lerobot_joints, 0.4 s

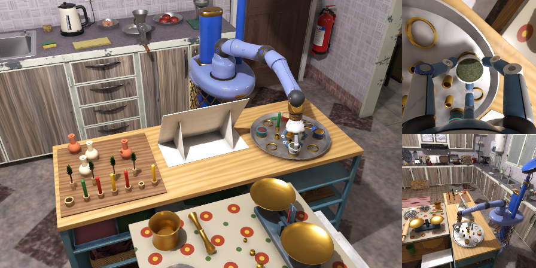R joints -21 72 -38 44 41 63 79, 732 99 48, 16 3 -99, 7 -100 -2, 52, tips 0 -32 146, 30 18 147, -29 18 146. Torso joints 591. Base. Camera 1935 -816 1176, -76 27 -59, 34 94 0
{"j1.pos": -21.1, "j2.pos": 72.1, "j3.pos": -37.5, "j4.pos": 44.2, "j5.pos": 40.7, "j6.pos": 63.4, "j7.pos": 79.3, "grip.pos": 36, "thumb_x.pos": 0.0, "thumb_y.pos": -32.3, "thumb_z.pos": 146.5, "index_x.pos": 29.6, "index_y.pos": 18.3, "index_z.pos": 146.6, "middle_x.pos": -29.0, "middle_y.pos": 18.2, "middle_z.pos": 146.2, "t1.pos": 591.3, "forward.pos": 0.0, "left.pos": 0.0, "turn_left.pos": 0.0}

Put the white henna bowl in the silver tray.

{"j1.pos": -21.0, "j2.pos": 72.7, "j3.pos": -37.3, "j4.pos": 44.0, "j5.pos": 40.7, "j6.pos": 62.8, "j7.pos": 79.2, "grip.pos": 26, "thumb_x.pos": 0.0, "thumb_y.pos": -22.5, "thumb_z.pos": 143.6, "index_x.pos": 14.6, "index_y.pos": 11.8, "index_z.pos": 141.7, "middle_x.pos": -15.0, "middle_y.pos": 11.2, "middle_z.pos": 141.2, "t1.pos": 591.4, "forward.pos": 0.0, "left.pos": 0.0, "turn_left.pos": 0.0}
